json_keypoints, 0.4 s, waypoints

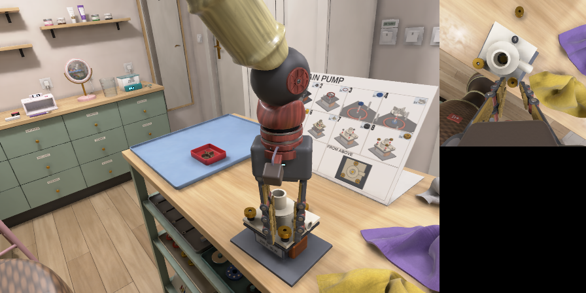R 526 -121 102, 1 0 -100, 56 -83 1, 32. Camera 209 -385 466, 54 73 -42, 77 -63 -11
{"arm": {"points": [524.4, -120.3, 221.7, 511.5, -98.9, 101.4, 540.7, -142.5, 102.0]}}

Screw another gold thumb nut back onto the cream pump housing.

{"arm": {"points": [532.7, -125.3, 221.0, 507.5, -124.0, 100.8, 559.7, -127.6, 101.2]}}
